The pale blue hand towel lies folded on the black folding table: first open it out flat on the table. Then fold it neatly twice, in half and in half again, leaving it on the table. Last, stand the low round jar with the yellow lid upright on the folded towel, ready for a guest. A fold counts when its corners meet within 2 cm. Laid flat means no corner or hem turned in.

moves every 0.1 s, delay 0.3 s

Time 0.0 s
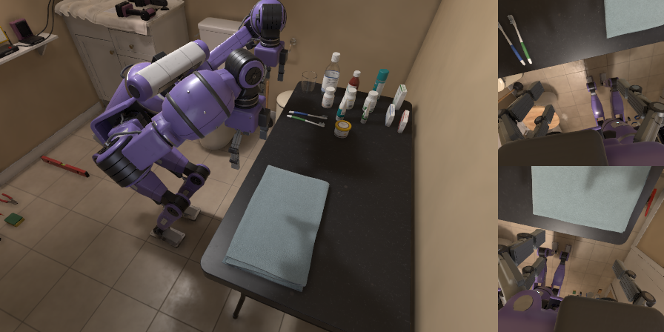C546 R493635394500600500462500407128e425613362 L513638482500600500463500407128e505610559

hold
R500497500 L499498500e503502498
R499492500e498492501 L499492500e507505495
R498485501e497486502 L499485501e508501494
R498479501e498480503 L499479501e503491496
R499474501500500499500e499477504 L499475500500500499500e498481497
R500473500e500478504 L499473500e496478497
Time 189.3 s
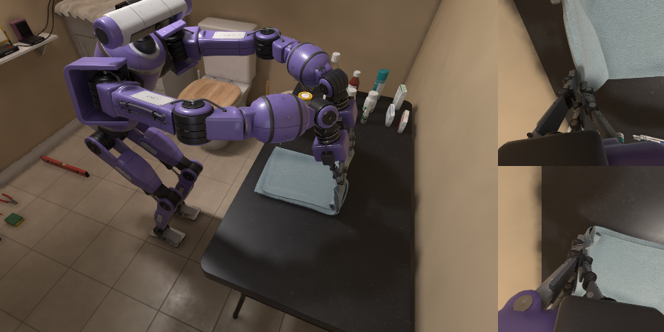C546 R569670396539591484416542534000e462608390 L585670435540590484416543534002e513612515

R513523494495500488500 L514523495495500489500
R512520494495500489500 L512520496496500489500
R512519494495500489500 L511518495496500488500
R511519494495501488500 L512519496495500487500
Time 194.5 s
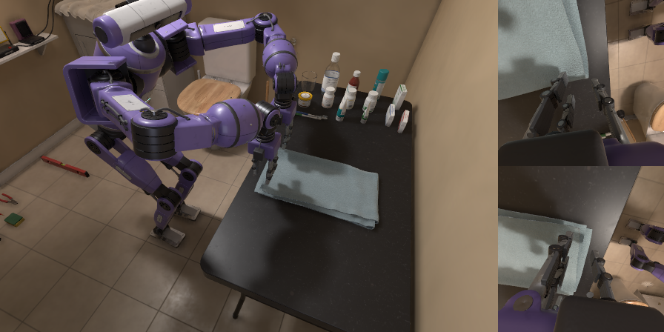C546 R508685421501600500407501538042e443601371 L526686466501600500407501538042e512609548

R501513499
R500509500499500499493
R502506500
R504503499500500500490
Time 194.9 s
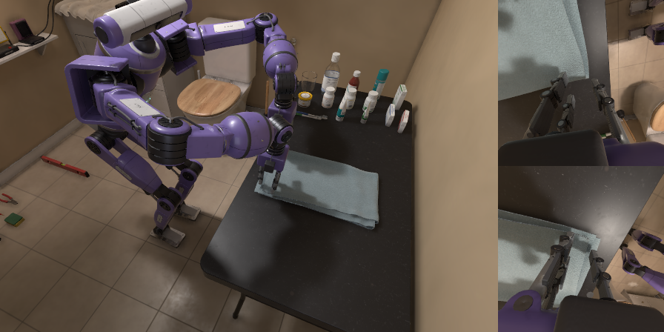C546 R512696418492600503404491528038e449609374 L526686466501600500407501538042e512609548

R504501499
R503500499500500500491
R504501499
R504501499500500500493
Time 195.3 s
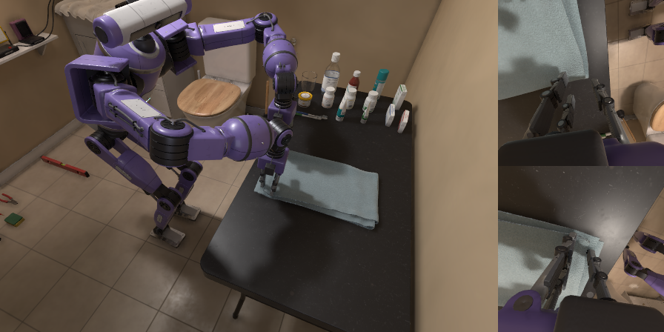C546 R513698418492600502404492528023e449610375 L526685466501600500407501538042e512609548

R504502498
R504502498
R504502499500500500495
R504502499
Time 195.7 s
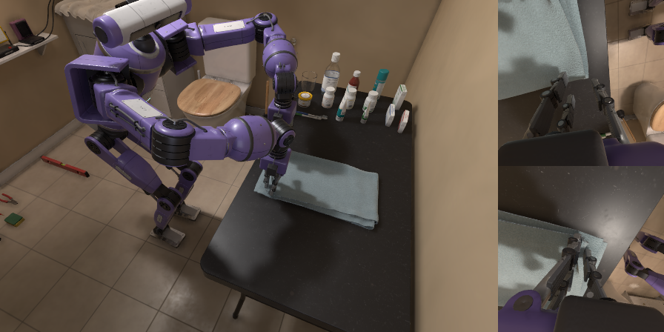C546 R515699417492600502404492528008e450611376 L526685466501600500407501538042e512609548

hold
hold
hold
R501500500
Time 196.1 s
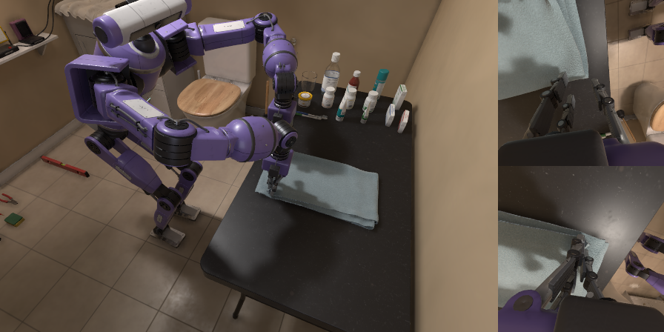C546 R517699417492600502404492528001e451612376 L526685466501600500407501538042e512609548

R500495501
R499491501
R496490501
R493492502
R491495501
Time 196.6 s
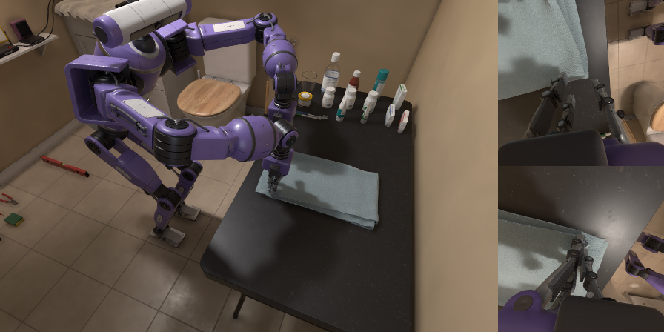C546 R517698417492600502404492528001e451611376 L526685466501600500407501538042e512609548

R490498501
hold
R498500500
hold
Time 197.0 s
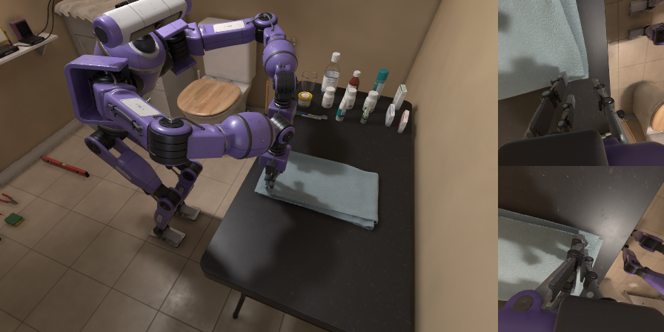C546 R513695417493600502404492528001e449609375 L526685466501600500407501538042e512609548

hold
R498501499
R495503499
R494503499
R495502499500500500515
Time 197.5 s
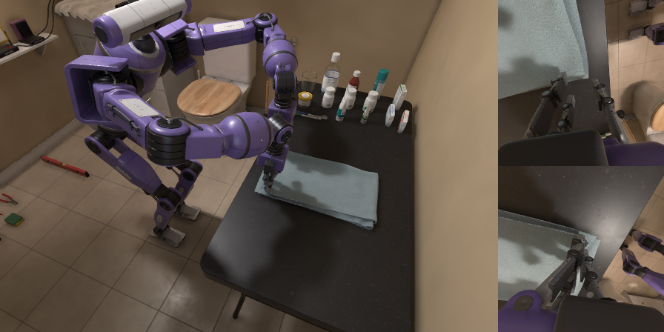C546 R512695417492600502404492528001e448609374 L526685466501600500407501538042e512609548

R497501499
R499500500500500500531
R498498501
R496497502500500500540
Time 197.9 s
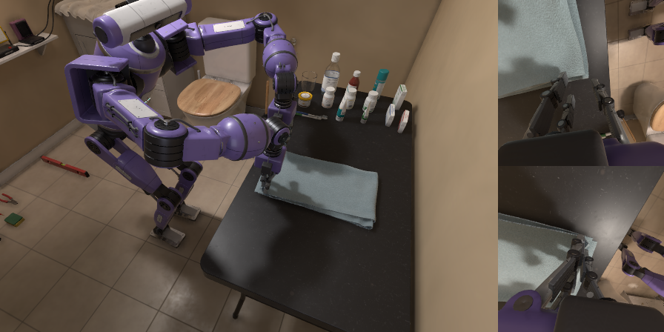C546 R510696417492600502404492528001e447609373 L526685466501600500407501538042e512609548

R495498502500500500529
R494498502500500500523
R493496503
R494493503
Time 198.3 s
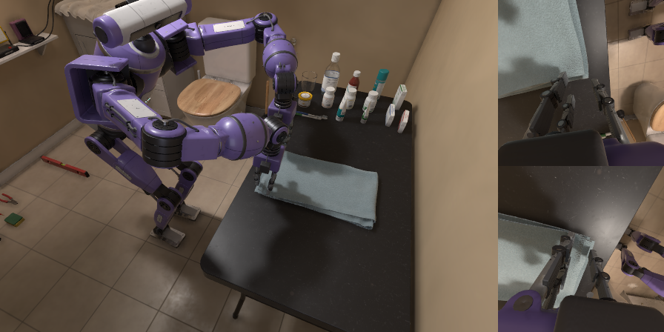C546 R509695417493600502404492528043e446608372 L526685466501600500407501538042e512609548

R496487502
R496480500500501500492e495486498
R494478494499505496500
R491481490498509493500
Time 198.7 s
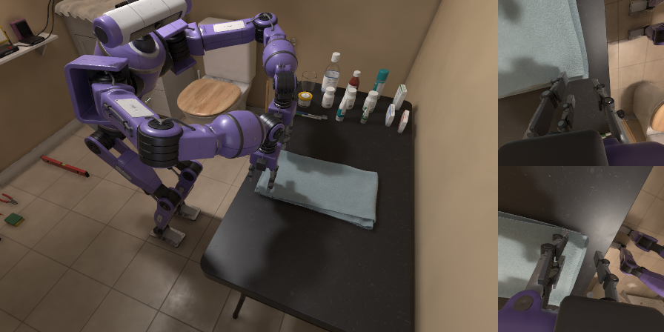C546 R506693418493600502404493528058e445607371 L526685466501600500407501538042e512609548

R493489492498507495500
hold
hold
R500501500
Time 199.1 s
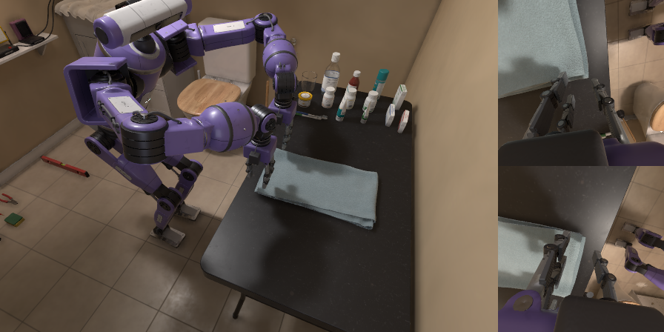C546 R503684416500600500407500536050e439601368 L526685466501600500407501538042e512609548

R499500500
hold
hold
hold
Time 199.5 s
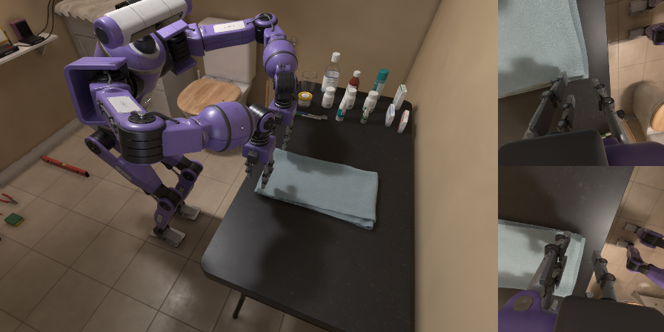C546 R503684415500600500407500537050e437600367 L526685466501600500407501538042e512609548

R497500489 L492503482500500499497
R493500478 L485508464499500497500
R490501473501501500500 L483517459498500496500e505508466
R491500476 L486524466498500497500
R495500486 L492523481
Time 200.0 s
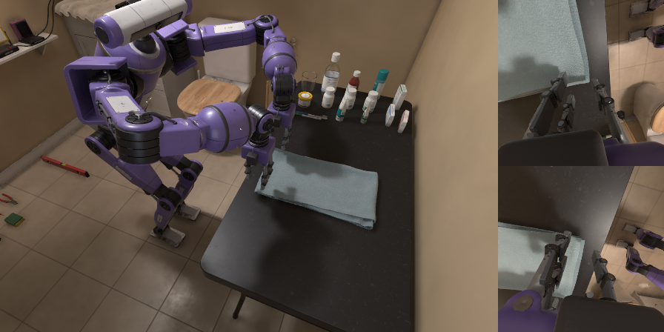C546 R502684412500600499407500537050e436601366 L524687461502600500407502538042e513610546

L497519493
L500513499
L500509500499500500493
L501505499
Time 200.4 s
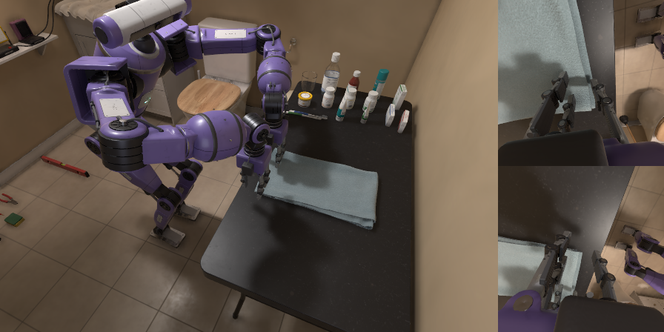C546 R499684404500600501407500538050e429601362 L519696449506600498407506537039e514615533

L503502499500500500490
L504501499
L504501498500500500490
L504501499
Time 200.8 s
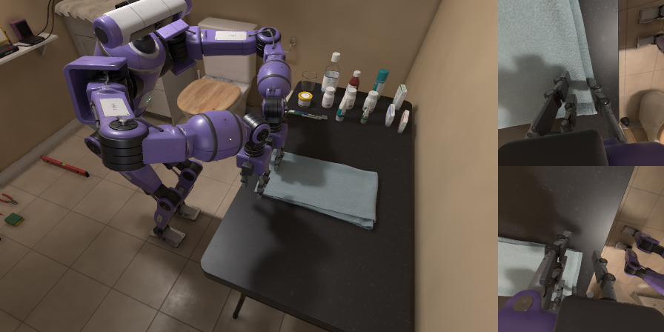C546 R499684404500600500408500538050e429601362 L520699449506600498407506537030e514617532

L504502499500500500492
L504502498
L504503498500500500495
L505503498
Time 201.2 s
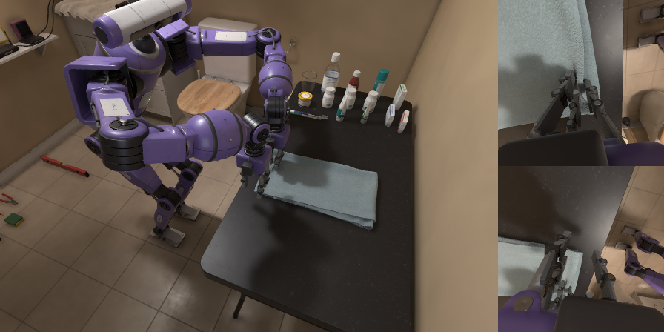C546 R499684404500600500408500538050e429601362 L521699448506600498407506537013e514618531

L504503499
hold
L502502500
L502502500500500500490
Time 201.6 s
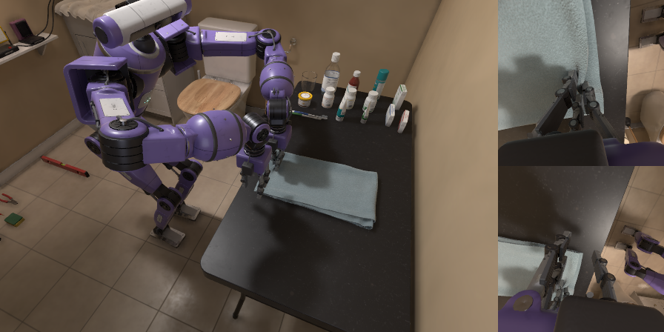C546 R499684404500600500408500538050e429601362 L523700447506600497407506537005e514618531

L501501500
L500498501
L500494502
L500491502
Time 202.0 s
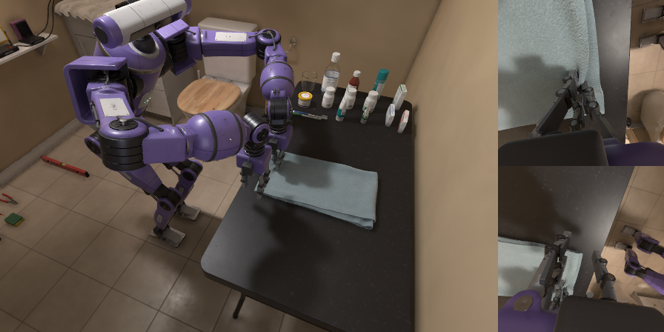C546 R499684404500600500408500538050e429601362 L524700447506600497408506538003e514618530

L499491503
L498493505
L498495506
L499496507
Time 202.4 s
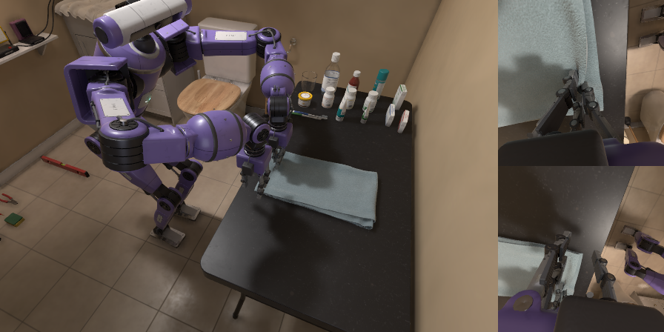C546 R499684404500600500408500538050e429601362 L524697448506600497408507538003e514617531

L498498508
hold
hold
L500500500
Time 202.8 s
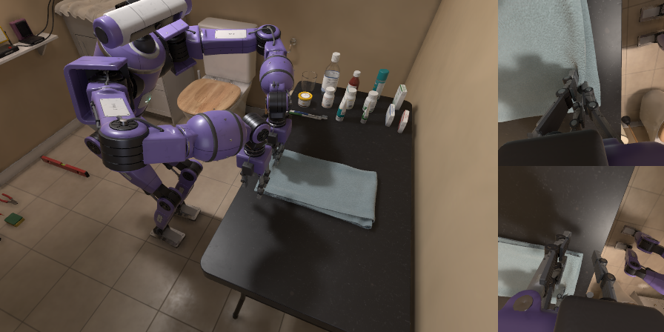C546 R499684404500600500408500538050e429601362 L523695450506600497408507538003e514616534

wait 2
L500503502
L500506503500500500513e500499501
hold
L500500500500500500529
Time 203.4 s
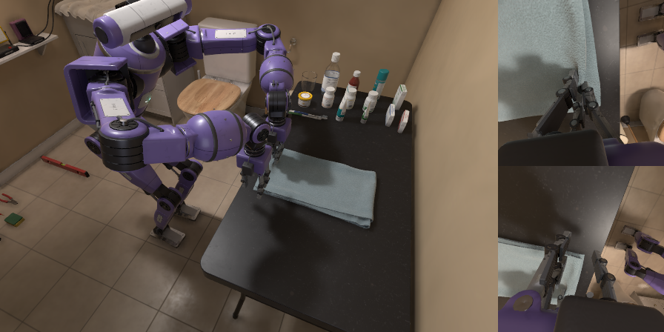C546 R499684404500600500408500538050e429601362 L523695451506600497408506538003e514616535

L498498501
L496498502500500500540
L494498503500500500540
L494498503500500500540
